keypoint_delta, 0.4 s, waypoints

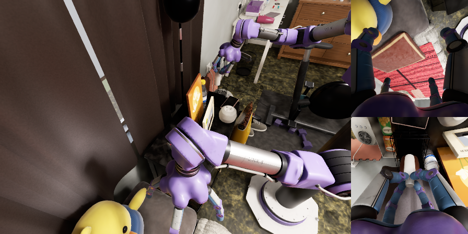R 239 603 933, -30 94 17, -92 -24 -30, 19, tips 0 -16 176, 17 -1 175, 1 23 178, -22 -2 178. L -10 561 155, -8 98 -18, 27 20 94, 195, tips 0 110 179, 110 0 179, 0 -110 179, -110 0 179. Camera 1568, -4 74 67, 100 6 0

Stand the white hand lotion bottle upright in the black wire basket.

R498530500486496496513503505t499503499i497501499m492485492r512509494 L500500500
